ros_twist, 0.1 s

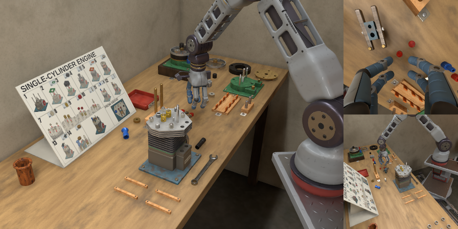R 585 -497 57, 1 0 -100, 21 -98 0, 32, tips 19 -24 146, 18 24 147, -18 24 147, -18 -24 147. Base. Camera 755 753 761, -5 -85 -52, -100 6 0

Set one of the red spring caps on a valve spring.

twist: {linear: {x: -0.004, y: -0.001, z: -0.011}, angular: {x: 0.00, y: 0.04, z: -0.03}}
gripper: {position: 0.032}
thumb: {thumb_x: 0.000, thumb_y: 0.000, thumb_z: 0.000}
index: {index_x: 0.000, index_y: 0.000, index_z: 0.000}
middle: {middle_x: 0.000, middle_y: 0.000, middle_z: 0.000}
ring: {ring_x: 0.000, ring_y: 0.000, ring_z: 0.000}
cmd_vel: {linear: {x: 0.000, y: 0.000}, angular: {z: 0.00}}
